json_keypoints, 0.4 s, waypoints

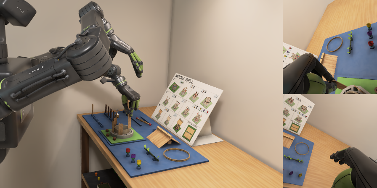R 426 9 392, 0 0 -100, 100 0 0, 96, tips 15 -12 123, 21 106 124, 4 106 125, -13 107 122, -28 104 102. L 500 313 134, 4 -4 -100, -77 63 -6, 0, tips 15 -39 125, 17 -52 126, 7 -43 67, -9 -41 60, -21 -40 54. Base. Camera 329 -1023 601, 16 95 -26, 99 -15 4
{"right": {"points": [426.6, 9.1, 512.4, 368.5, 8.8, 392.5, 484.5, 8.8, 392.3], "thumb": [15.0, -11.9, 123.1], "index": [21.1, 105.6, 124.2], "middle": [4.0, 106.2, 125.3], "ring": [-12.5, 106.7, 121.6], "little": [-28.1, 104.4, 102.2]}, "left": {"points": [495.3, 317.5, 253.6, 492.5, 319.4, 133.2, 508.0, 306.7, 134.4], "thumb": [15.2, -39.2, 124.8], "index": [16.5, -51.7, 125.7], "middle": [6.6, -43.4, 67.2], "ring": [-9.4, -41.0, 59.6], "little": [-21.1, -40.1, 54.3]}, "base": [0.0, 0.0, 0.000]}

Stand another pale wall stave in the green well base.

{"right": {"points": [426.6, 8.9, 512.5, 368.5, 8.7, 392.5, 484.5, 8.7, 392.4], "thumb": [14.9, -11.9, 123.1]}, "left": {"points": [495.6, 317.5, 235.7, 492.9, 319.2, 115.3, 508.3, 306.6, 116.4], "thumb": [16.1, -46.6, 122.6], "index": [17.5, -45.0, 123.8], "middle": [6.6, -43.3, 68.0], "ring": [-9.5, -41.2, 59.4], "little": [-20.9, -40.1, 54.2]}, "base": [0.0, -0.1, 0.000]}
